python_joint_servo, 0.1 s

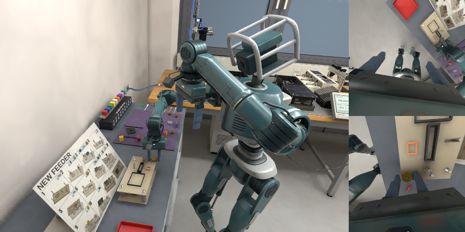R joints 57 45 -72 109 -113 92 -7, 413 -179 80, 0 1 -100, 93 -38 -1, 36. L joints 118 27 -76 88 -63 116 -109, 403 105 476, 0 0 -100, 0 -100 0, 110. Torso joints 451. Base. Camera 721 656 824, -39 -79 -48, -91 41 5
right.servo_j([1.001, 0.779, -1.253, 1.909, -1.969, 1.601, -0.125])
right.gripper.move(0.036)
left.servo_j([2.061, 0.464, -1.320, 1.538, -1.102, 2.022, -1.900])
left.gripper.move(0.110)
torso.move(0.451)
base.move(0.000, 0.000, 0.000)

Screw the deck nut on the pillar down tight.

right.servo_j([1.010, 0.778, -1.265, 1.906, -1.964, 1.600, -0.220])
